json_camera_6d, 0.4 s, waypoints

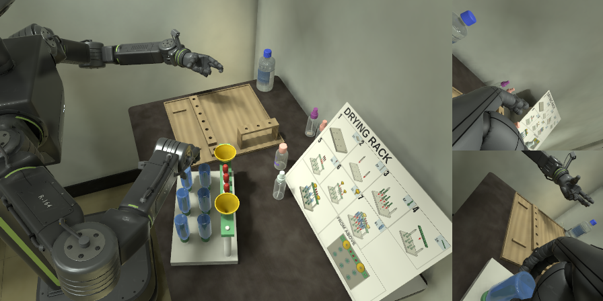R -112 52 974, 7 65 75, 7 -76 65, 28, tips 13 18 104, 21 58 106, 5 58 105, -8 34 50, -18 34 45. L -66 -263 1117, 19 52 -83, -97 -3 -24, 81, tips 12 11 103, 20 -88 105, 5 -89 105, -8 -34 56, -18 -33 50. Base. Camera 875, -1 -67 -75
{"right": {"position": [-0.112, 0.052, 0.974], "rotation": [-0.995, -0.006, 0.101, 0.071, -0.756, 0.651], "gripper": 0.028, "thumb": [0.013, 0.018, 0.104], "index": [0.021, 0.058, 0.106], "middle": [0.005, 0.058, 0.105], "ring": [-0.008, 0.034, 0.050], "little": [-0.018, 0.034, 0.045]}, "left": {"position": [-0.066, -0.263, 1.117], "rotation": [0.150, -0.852, -0.502, -0.970, -0.029, -0.241], "gripper": 0.081, "thumb": [0.012, 0.011, 0.103], "index": [0.020, -0.088, 0.105], "middle": [0.005, -0.089, 0.105], "ring": [-0.008, -0.034, 0.056], "little": [-0.018, -0.033, 0.050]}, "base": [0.000, 0.000, 0.000]}

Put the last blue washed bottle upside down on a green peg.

{"right": {"position": [-0.112, 0.053, 0.975], "rotation": [-0.995, -0.004, 0.103, 0.071, -0.755, 0.652], "gripper": 0.030, "thumb": [0.013, 0.016, 0.104], "index": [0.020, 0.059, 0.106], "middle": [0.005, 0.059, 0.105], "ring": [-0.008, 0.035, 0.050], "little": [-0.018, 0.034, 0.045]}, "left": {"position": [-0.066, -0.263, 1.117], "rotation": [0.150, -0.852, -0.502, -0.970, -0.029, -0.241], "gripper": 0.081, "thumb": [0.012, 0.010, 0.104], "index": [0.020, -0.090, 0.104], "middle": [0.005, -0.089, 0.105], "ring": [-0.008, -0.034, 0.056], "little": [-0.018, -0.032, 0.050]}, "base": [0.000, 0.000, 0.000]}
